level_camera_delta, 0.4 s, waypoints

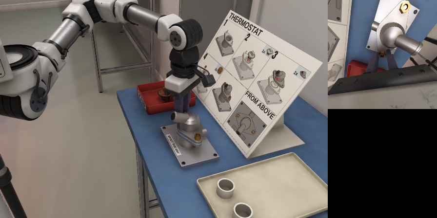R 54 486 668, 1 100 -1, -57 0 -82, 23. Camera 568, 0 58 81, 100 0 0

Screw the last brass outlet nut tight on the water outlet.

R500500500500473499500
